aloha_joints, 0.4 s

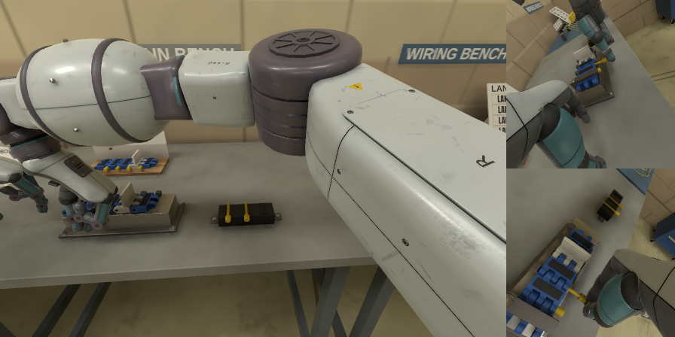R joints 142 -13 -97 72 109 -100 170, 628 343 916, -9 37 -92, 2 -93 -37, 0, tips 21 51 153, 26 65 155, 9 54 89. L joints 139 77 -100 83 126 -77 -69, 699 546 900, 1 1 -100, -32 95 1, 43, tips 21 -14 153, 21 -101 155, 9 -54 93. Torso joints 272. Base. Camera 270 -3 1247, 87 -2 -49, -3 -100 0
[2.423, 1.349, -1.743, 1.456, 2.197, -1.345, -1.196, 0.36, 0.021, -0.014, 0.153, 0.021, -0.101, 0.155, 0.009, -0.054, 0.093, 2.478, -0.233, -1.698, 1.259, 1.910, -1.746, 2.969, 0.00, 0.021, 0.051, 0.153, 0.026, 0.065, 0.155, 0.009, 0.054, 0.089, 0.272, 0.000, 0.000, 0.000]

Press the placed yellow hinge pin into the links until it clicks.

[2.422, 1.347, -1.744, 1.454, 2.198, -1.345, -1.196, 0.36, 0.021, -0.013, 0.153, 0.021, -0.101, 0.155, 0.009, -0.054, 0.093, 2.474, -0.239, -1.702, 1.221, 1.898, -1.752, 2.940, 0.00, 0.021, 0.051, 0.152, 0.026, 0.063, 0.154, 0.009, 0.055, 0.083, 0.272, 0.000, 0.000, 0.000]
